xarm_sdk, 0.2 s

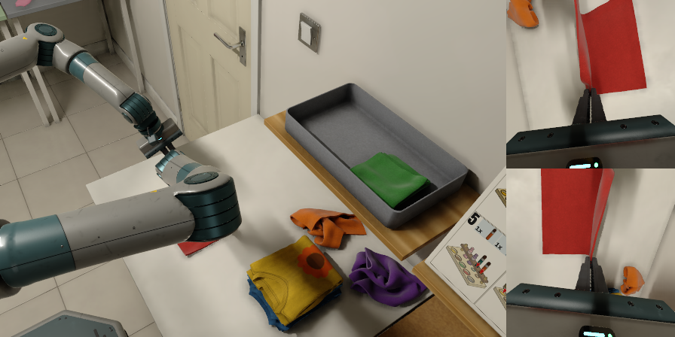R 626 -89 111, 36 0 -93, 93 0 36, 4. L 640 142 86, 33 -24 -91, -94 3 -34, 5. Base. Camera 298 -794 1115, 37 58 -73, 84 -54 0
right.set_servo_cartesian([626.5, -88.6, 110.9, 159.2, 0.3, 90.0])
right.set_gripper_position(24)
left.set_servo_cartesian([640.2, 141.6, 86.3, -159.3, -12.6, -96.5])
left.set_gripper_position(31)
base.move(0.0, 0.0, 0.0)

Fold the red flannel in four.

right.set_servo_cartesian([600.3, -88.4, 97.9, 152.5, 0.3, 89.9])
right.set_gripper_position(38)
left.set_servo_cartesian([617.0, 141.2, 79.3, -151.6, -12.0, -98.2])
left.set_gripper_position(45)
base.move(-0.2, 0.1, 0.0)
